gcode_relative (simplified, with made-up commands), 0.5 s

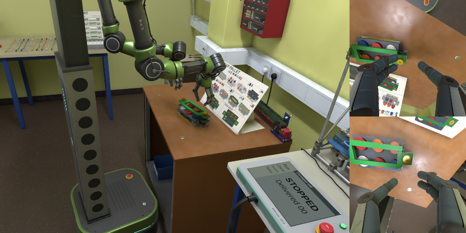R 484 -166 169, 4 -1 -100, 31 -95 2, 41, tips 0 -30 145, 12 29 147, -12 28 147. L 439 69 169, 9 -5 -99, -13 99 -7, 42, tips 0 30 145, 12 -28 147, -12 -29 147. Base. Camera -277 -1238 826, 42 76 -50, 88 -47 4

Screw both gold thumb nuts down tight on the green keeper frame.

T1 G91 G1 X-53.4 Y-12.6 Z33.6 A-0.2 B-2.2 C-1.7 S41.1
T2 G91 G1 X-23.4 Y15.1 Z31.1 A-2.3 B-4.8 C-3.5 S41.8
